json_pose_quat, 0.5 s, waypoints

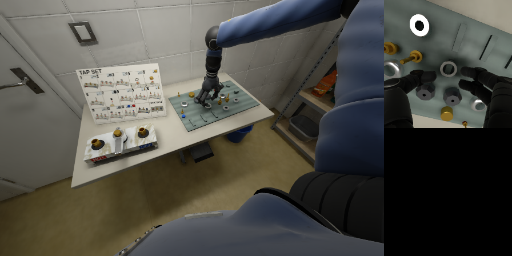R 747 -317 50, 0 0 -100, -41 91 1, 47, tips 0 -35 159, 15 34 160, -15 34 160. Base. Camera 130 -28 591, 62 -18 -77, -28 -96 0
{"arm": {"position": [0.747, -0.317, 0.050], "rotation": [0.001, 0.209, -0.978, -0.003], "gripper": 0.047, "thumb": [0.000, -0.035, 0.159], "index": [0.015, 0.034, 0.160], "middle": [-0.015, 0.034, 0.160]}, "base": [0.000, 0.000, 0.000]}

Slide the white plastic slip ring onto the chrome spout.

{"arm": {"position": [0.745, -0.317, 0.023], "rotation": [0.001, 0.213, -0.977, -0.002], "middle": [-0.015, 0.033, 0.160]}}
